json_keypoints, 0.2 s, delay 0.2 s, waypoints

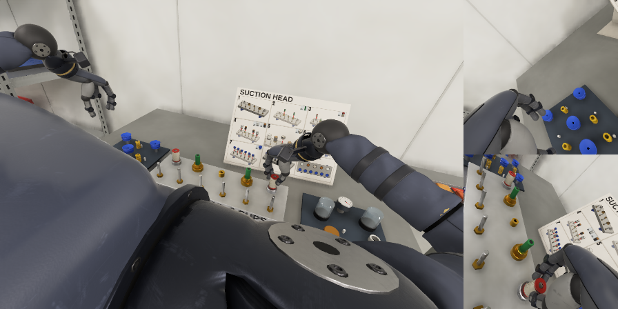R 518 -196 104, 5 0 -100, 66 75 3, 16, tips 15 30 125, 23 60 125, 6 62 125, -10 43 57, -21 41 52. L 506 379 204, 0 0 -100, -100 2 0, 52, tips 15 -13 124, 24 -80 125, 6 -80 125, -10 -40 66, -21 -39 60. Base. Camera 20 -189 489, 81 21 -55, 30 -95 8
{"right": {"points": [511.5, -195.3, 223.5, 505.7, -209.4, 103.1, 529.6, -182.0, 104.3], "thumb": [14.5, 29.5, 124.7], "index": [23.4, 59.7, 125.4], "middle": [6.0, 62.0, 125.1], "ring": [-9.7, 42.7, 57.2], "little": [-21.3, 41.1, 52.0]}, "left": {"points": [506.6, 379.2, 324.5, 470.7, 380.1, 204.5, 542.3, 378.7, 204.5], "thumb": [15.1, -13.4, 124.4], "index": [23.6, -79.8, 125.4], "middle": [6.1, -80.2, 125.4], "ring": [-9.9, -40.0, 66.1], "little": [-21.1, -39.1, 59.6]}, "base": [0.0, 0.0, 0.000]}

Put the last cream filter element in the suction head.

{"right": {"points": [511.4, -195.0, 219.6, 504.1, -211.0, 99.1, 531.3, -179.8, 100.4], "thumb": [14.5, 26.4, 124.7], "index": [23.8, 63.0, 125.5], "middle": [6.0, 65.0, 125.2], "ring": [-10.2, 42.8, 56.4], "little": [-21.5, 41.6, 51.6]}, "left": {"points": [506.7, 379.4, 325.1, 470.8, 380.3, 205.1, 542.4, 378.9, 205.1], "thumb": [15.2, -13.3, 124.4], "index": [23.8, -79.7, 125.6], "middle": [6.0, -80.4, 125.4], "ring": [-10.0, -40.1, 66.8], "little": [-21.6, -39.1, 59.7]}, "base": [-0.2, 0.0, 0.001]}
